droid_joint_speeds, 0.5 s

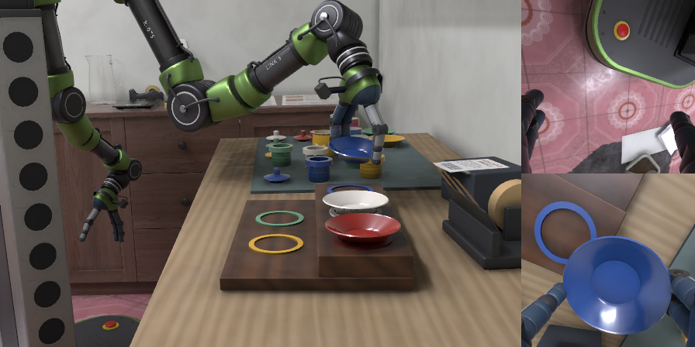R joints 67 21 102 -23 -90 -150, 251 -729 888, 0 1 -100, 24 97 1, 83, tips 0 -50 145, 12 50 146, -12 49 146. L joints 20 0 53 -4 -109 -6, 218 278 485, -28 -11 -95, -93 -23 30, 126, tips 0 75 145, 12 -74 147, -12 -74 147. Torso joints 549. Base. Camera -602 -1444 1114, 64 74 -23, 75 -66 -3

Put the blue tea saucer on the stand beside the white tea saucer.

[0.22, 0.05, -0.10, 0.05, 0.08, -0.03, 0.37, 0.000, 0.000, 0.000, 0.000, 0.000, 0.000, 0.000, 0.000, 0.000, 0.00, 0.00, -0.01, 0.00, 0.00, 0.00, 0.00, 0.000, 0.000, 0.000, 0.000, 0.000, 0.000, 0.000, 0.000, 0.000, 0.000, 0.000, 0.000, 0.000]
